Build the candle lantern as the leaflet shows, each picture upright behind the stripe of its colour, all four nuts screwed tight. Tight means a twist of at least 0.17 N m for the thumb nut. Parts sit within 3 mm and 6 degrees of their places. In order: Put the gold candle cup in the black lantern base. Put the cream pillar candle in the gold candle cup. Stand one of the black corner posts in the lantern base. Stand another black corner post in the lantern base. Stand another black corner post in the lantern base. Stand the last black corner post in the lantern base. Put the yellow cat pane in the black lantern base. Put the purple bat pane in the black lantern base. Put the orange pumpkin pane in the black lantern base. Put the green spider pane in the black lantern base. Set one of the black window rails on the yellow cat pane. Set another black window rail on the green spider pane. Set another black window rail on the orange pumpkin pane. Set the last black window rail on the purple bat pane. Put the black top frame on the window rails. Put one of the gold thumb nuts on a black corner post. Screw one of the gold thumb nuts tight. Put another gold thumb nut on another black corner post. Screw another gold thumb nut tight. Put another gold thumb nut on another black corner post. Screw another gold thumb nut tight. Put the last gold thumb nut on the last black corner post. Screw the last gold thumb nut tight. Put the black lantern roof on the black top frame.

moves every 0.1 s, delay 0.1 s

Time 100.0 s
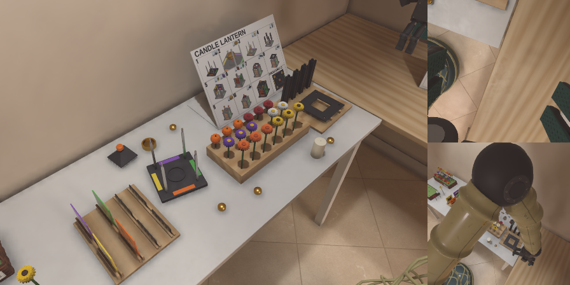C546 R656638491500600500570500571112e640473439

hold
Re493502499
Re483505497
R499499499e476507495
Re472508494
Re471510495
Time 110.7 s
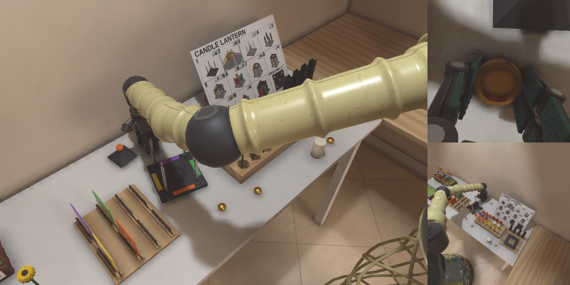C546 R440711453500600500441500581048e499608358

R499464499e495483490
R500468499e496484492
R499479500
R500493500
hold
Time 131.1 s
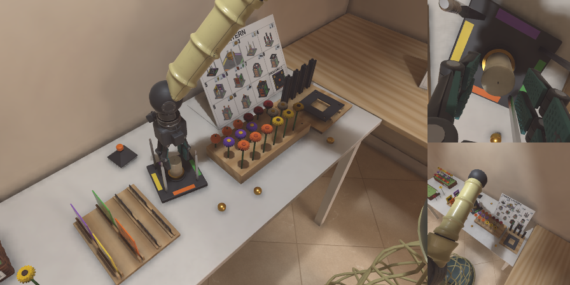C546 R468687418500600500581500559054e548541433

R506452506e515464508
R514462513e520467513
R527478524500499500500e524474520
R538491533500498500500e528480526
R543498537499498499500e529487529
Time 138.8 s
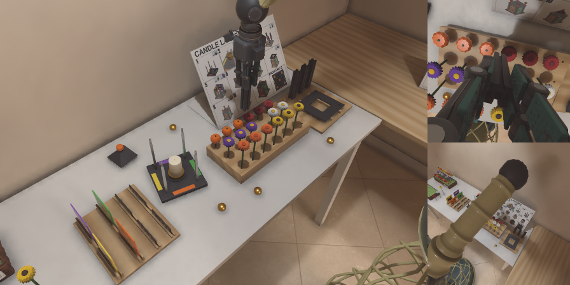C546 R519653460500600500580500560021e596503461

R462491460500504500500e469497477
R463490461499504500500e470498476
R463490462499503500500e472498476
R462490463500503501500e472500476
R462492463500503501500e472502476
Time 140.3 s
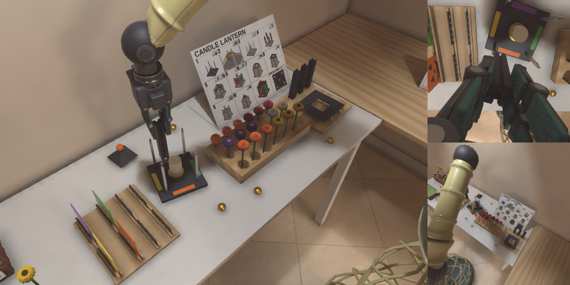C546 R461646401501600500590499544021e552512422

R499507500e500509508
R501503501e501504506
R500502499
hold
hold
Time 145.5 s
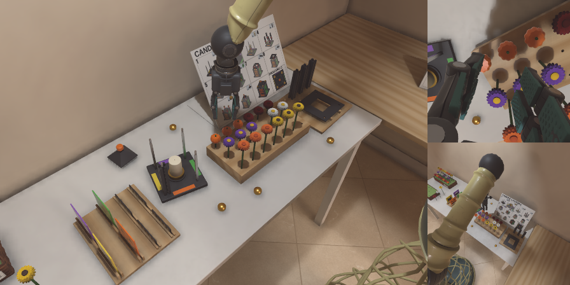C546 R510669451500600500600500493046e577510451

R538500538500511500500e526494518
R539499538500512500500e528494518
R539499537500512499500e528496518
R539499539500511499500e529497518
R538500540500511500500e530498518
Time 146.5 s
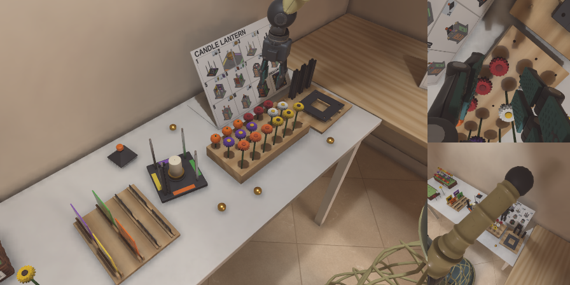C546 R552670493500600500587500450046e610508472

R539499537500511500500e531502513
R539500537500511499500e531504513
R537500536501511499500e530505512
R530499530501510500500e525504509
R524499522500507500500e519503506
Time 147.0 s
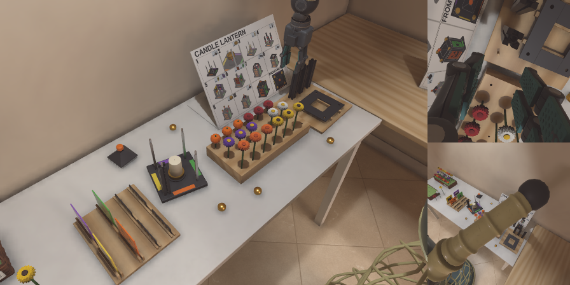C546 R572670514500600500574500433046e627510479

R512498512500504500500e509501503
R503499504e501500500
R499500500501500499500e498499499
hold
hold
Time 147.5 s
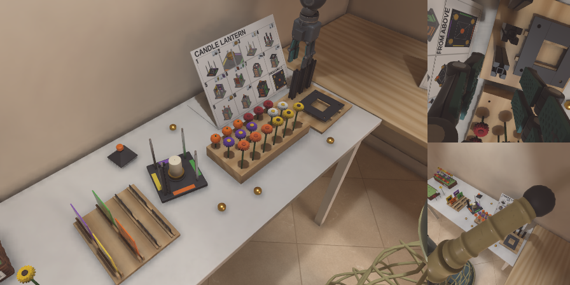C546 R577670519500600500571500429046e629511480

hold
R500499499
hold
R500499498
R500499498
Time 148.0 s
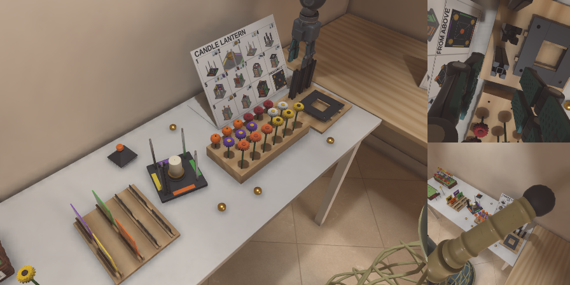C546 R577669518500600500571500429046e629510480

hold
hold
R500510499500500500491
R500521498
R500527498
R500527499e489518505
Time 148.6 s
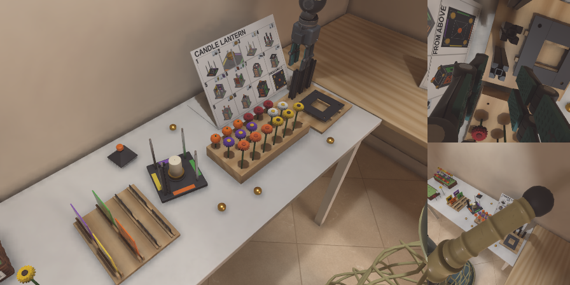C546 R577675518500600500571500429037e627516482

R500524499e489519505
R500519499e493515504
R500510499e496508502
R500503499
hold
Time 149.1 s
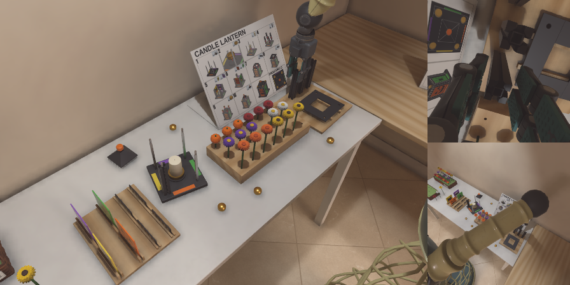C546 R577686518500600500571500429037e623522483

R500499499500499500464
hold
hold
hold
hold
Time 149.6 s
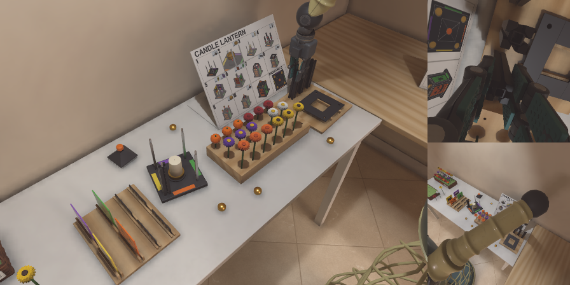C546 R577685518500600500572500430022e624522483

hold
R500490500
R500481501
R500475500
R500474499e505480493
R499476499
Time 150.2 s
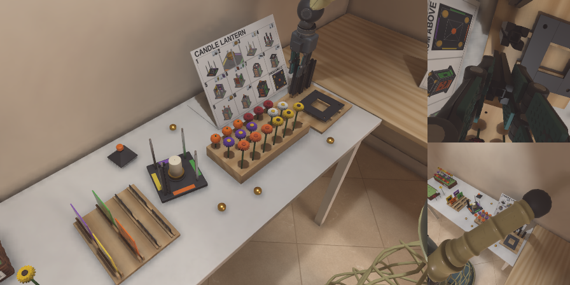C546 R577678518500600500571500430021e627515481

R498479500
R499488500
hold
hold
hold
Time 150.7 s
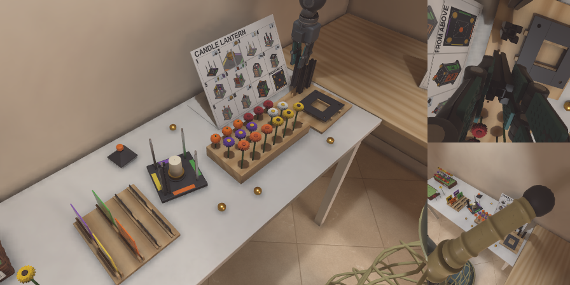C546 R577671518500600500571500430021e629511480

R500499499
hold
R495497495500501500500
R486493488500502500500
R474489481500502500500
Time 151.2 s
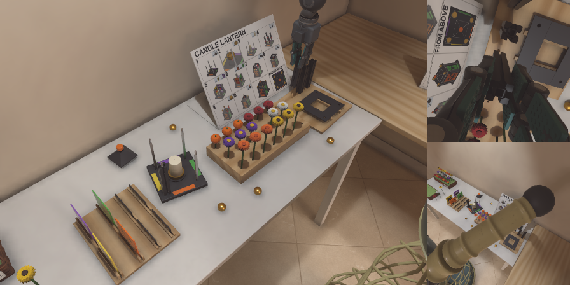C546 R576670517500600500571500429021e627510479

R464485474500502500500e481490490
R459483470500503500500e477489487
R458484471500503500500e472488484
R458486471500503500500e470490483
R458487471500503500500e476494487
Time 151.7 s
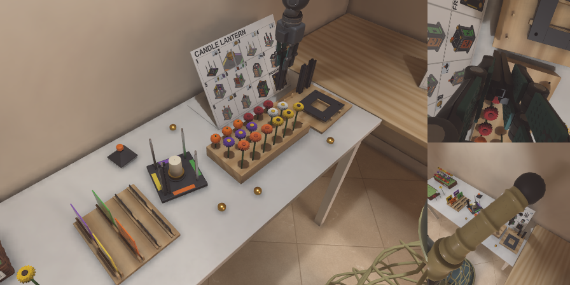C546 R556662503500600500567500426021e613504471

R459488470499503500500e480497490
R459489469499503500500e477496487
R459490468500503500500e472495483
R458490467500503500500e476498486
R457490468500503501500e480501490
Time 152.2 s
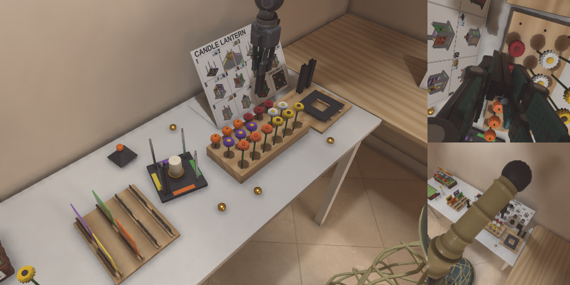C546 R533657486501600500563499422021e599502463

R458491469499504501500e477502487
R458491470499503501500
R457492469500503500500e477504487
R456491469500503500500e479507490
R456490469500503500500
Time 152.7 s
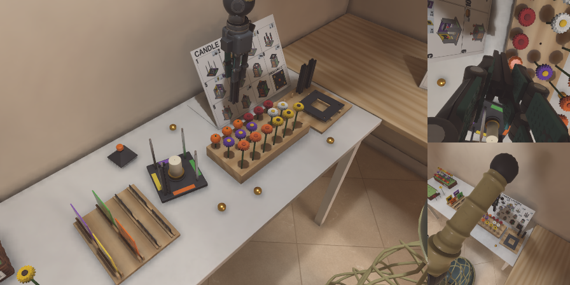C546 R510652468501600499558499418021e586504455

R457490470500503501500
R457491469500503501500
R457491467500503500500e478510487
R458491467500504500500
R458492468499504501500
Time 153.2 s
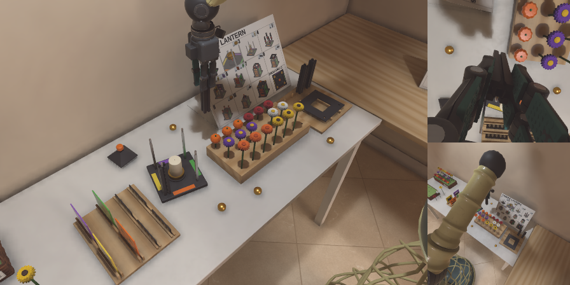C546 R486647451501600499553499415021e573508446

R457493468499503501500
R457493468500503500500e476517485
R457493469500503500500e476518484
R457494471500503501500
R457497470500503501500
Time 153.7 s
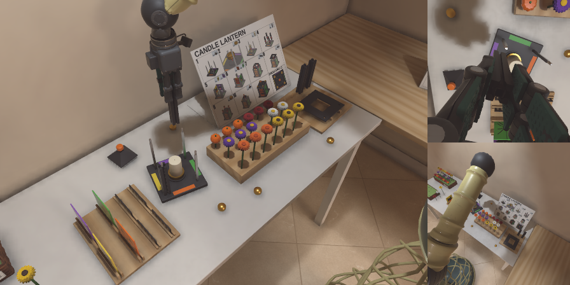C546 R463643433501600498547498412021e559516436

R464503474500503501500
R477513483
R489515493e491518498
R497510499e498513505
R501504500e500507506
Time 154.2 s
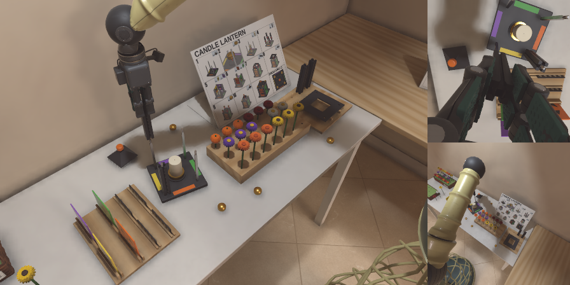C546 R449647424500600498544498410021e551527431

R501502500e501502503
R500501499e499502501
Re499501500
hold
hold
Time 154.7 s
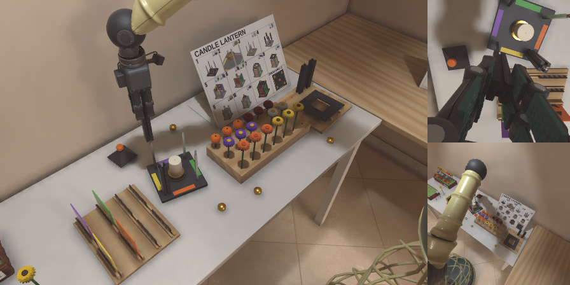C546 R449648424500600498544498410021e551527432

hold
hold
hold
R500500500
hold
R500500500
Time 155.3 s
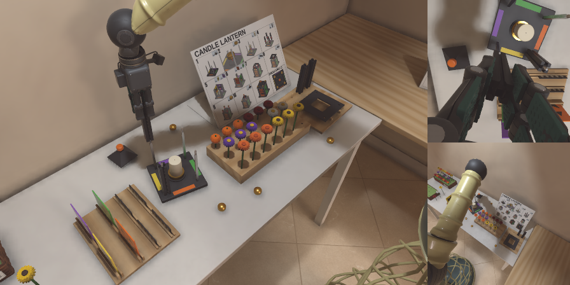C546 R449648424500600498544498410021e552527432

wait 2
R501500501
R501501501
R500504500500501500500
R500506500
hold
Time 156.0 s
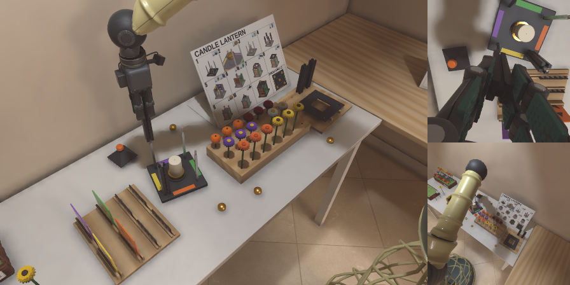C546 R449650424500600498543498410021e551528432

hold
hold
R501512499
R500526499
R500535499
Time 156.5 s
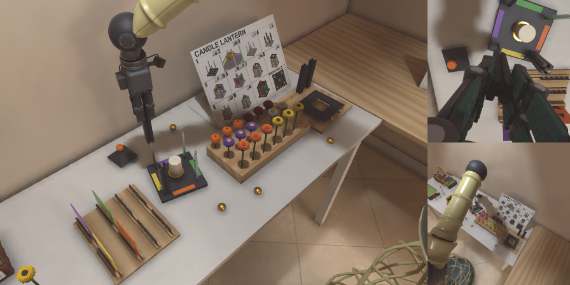C546 R450654424500600498543499410021e550532432

R500538500
R501541500
R501541500e492528497
R501539500
R501535499
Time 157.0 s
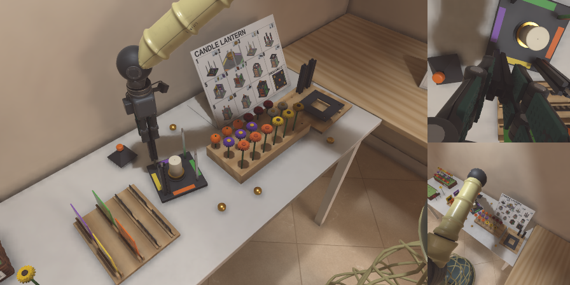C546 R449675424500600498543498410021e546548431

R501525499
R501514499500499500515
R501506499
hold
hold
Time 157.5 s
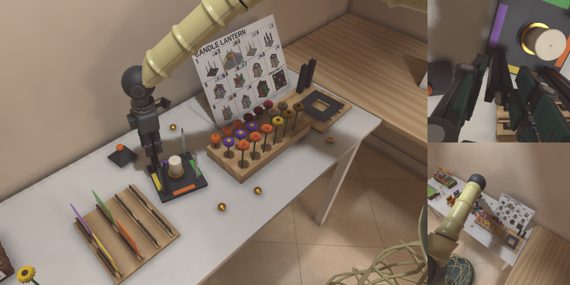C546 R450685424500600498544498410037e545554431

hold
hold
R500486500
R500472501500500500509
R506465506e508469505
R516467511500499500500
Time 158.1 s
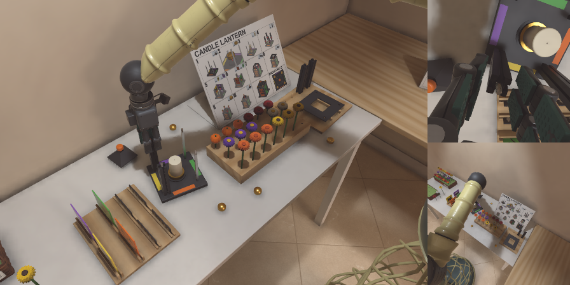C546 R450677425500600498544499410043e547546432

R528477520500498500500
R539490529500497499500
R544497534500497499500
R545498535500497500500e530481529
R545499534500497500500e530483527
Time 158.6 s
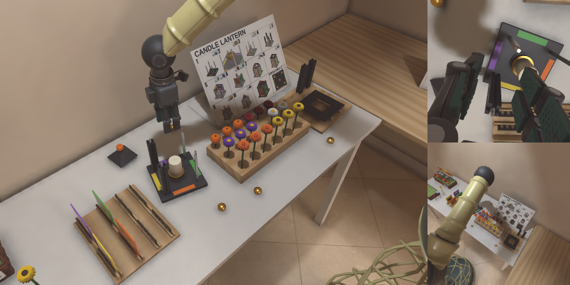C546 R468669439500600499548499412046e561532446

R545499533500497499500e530486526
R545499535500497499500e532487526
R547500536500497499500e534489527
R546500535500497499500e535490525
R546499533500497500500e534491523
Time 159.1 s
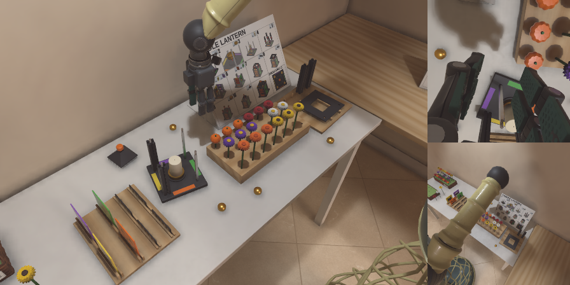C546 R493669458500600499553499415046e579524461

R546500532500497500500e535492522
R545500532500497499500e536493521
R546501532500497499500e536495520
R545500532500497500500e537495519
R545500532500497500500e538497518
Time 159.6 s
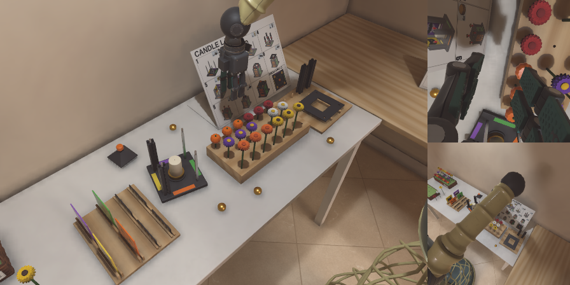C546 R518669476500600499558500419046e599520473

R545500531500497499500
R544500531500497499500
R543500531500497500500
R544500533501497500500e537499512
R544500534501497499500
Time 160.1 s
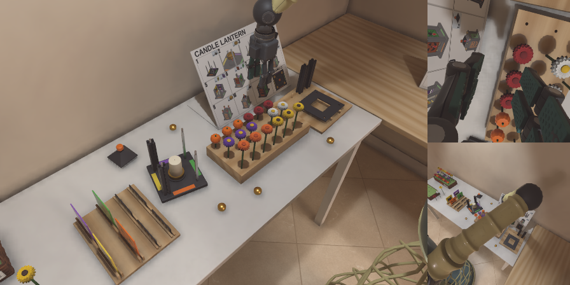C546 R542670494499600499563500422046e622520482

R545500533500497499500
R546501532500497500500
R547500533501497500500e542504508
R547500532501497499500e540502505
R546500532500497499500e541506505
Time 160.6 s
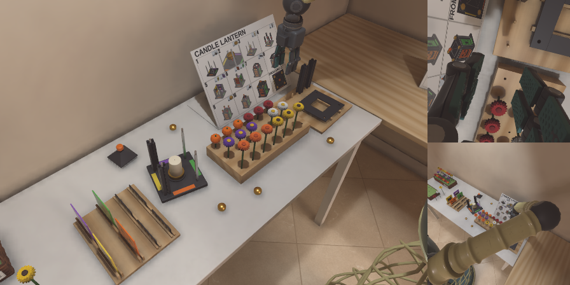C546 R567670513499600500568500426046e646523488

R544500531500498500500e541508504
R538500526501498500500
R529500519501498499500
R514499510
hold
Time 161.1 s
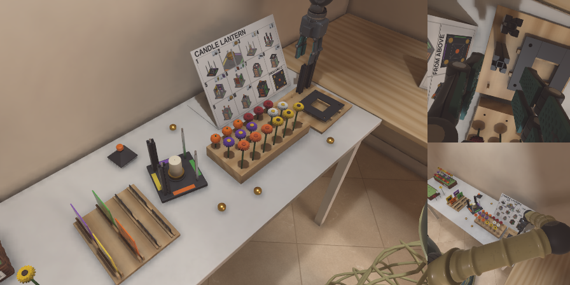C546 R587670527500600500570500429046e662526489

hold
R499499498500500500500
hold
hold
R498511501500500500491
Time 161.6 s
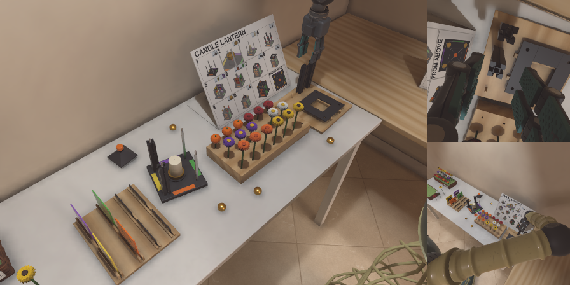C546 R587670527500600500571500429046e663526489

R496521500
R496525500
R498525499
R500523499
R500519500e489511503
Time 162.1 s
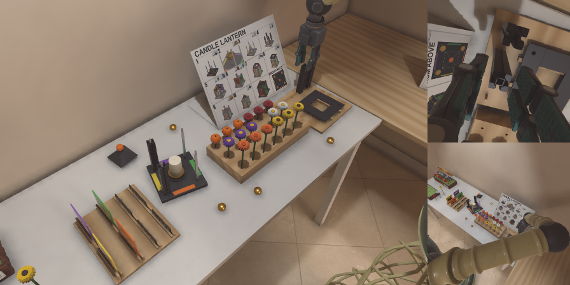C546 R586682527500600500571500429037e657534491

R499510500
hold
hold
R501499499500500500464
hold
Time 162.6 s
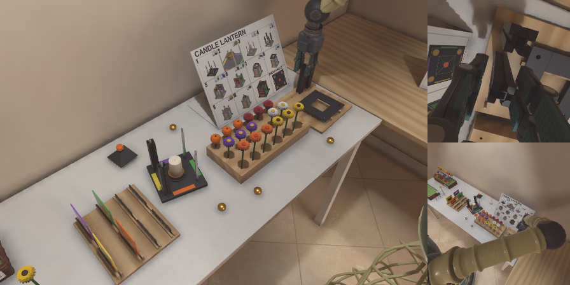C546 R586686528500600500571500429037e655536492

hold
hold
hold
hold
R499490499
R499481499
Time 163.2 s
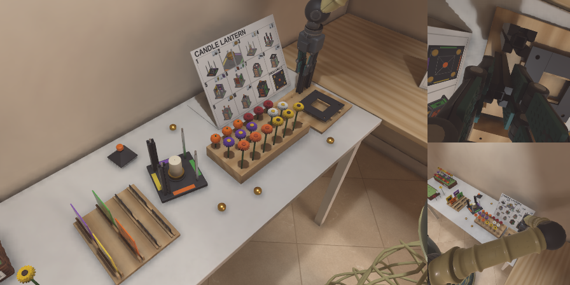C546 R586686528500600500571500429021e655535492

R500475499
R500475499
R499475500
R499478500
R500487499
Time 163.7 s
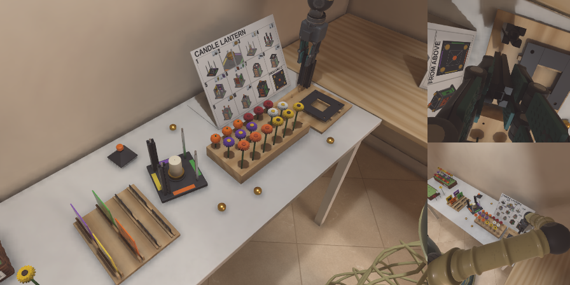C546 R586673528500600500571500429021e661528490

R500496499
hold
hold
R490496489e489492498
R480493477501502500500
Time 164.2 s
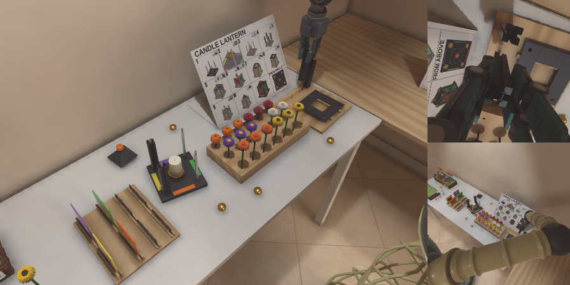C546 R586671527500600499570500429021e660526489

R471489467501503500500
R466487460500503500500
R465486458499503500500e469481492
R465486459499503500500e467481490
R464487461500503500500
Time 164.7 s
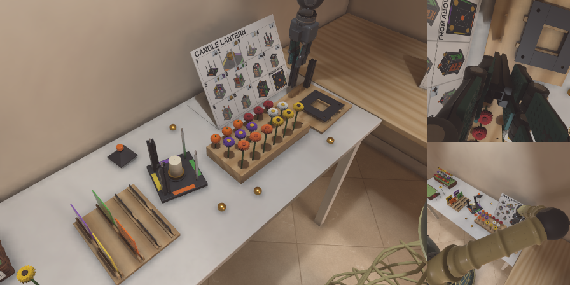C546 R569665508500600500567500425021e644516485

R462487462500503500500
R462487461499504500500
R463488460499504500500e464485486
R464488459500503500500
R464487458500503500500
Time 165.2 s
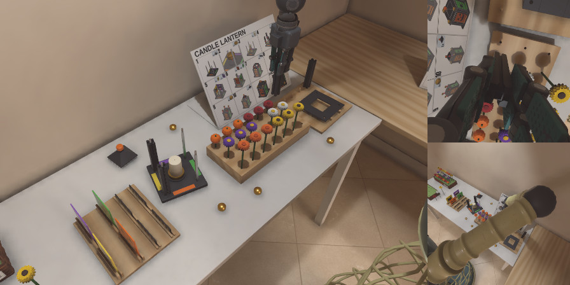C546 R549658487500600500562500421021e624507477

R465488459500503500500
R465490460500503501500e466489481
R464490460499503501500e465490480
R464490460499504500500e467492480
R464490459500504500500e467493479
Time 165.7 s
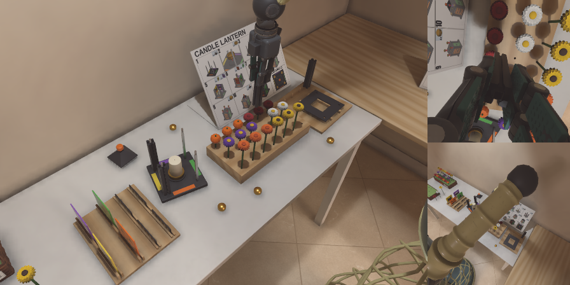C546 R530652464500600500557500418021e605501466

R464491459500503500500e467494477
R463490458500503501500e467495476
R463491458500503501500e468496476
R463491459500503500500e469497475
R463490460499503500500e470499475
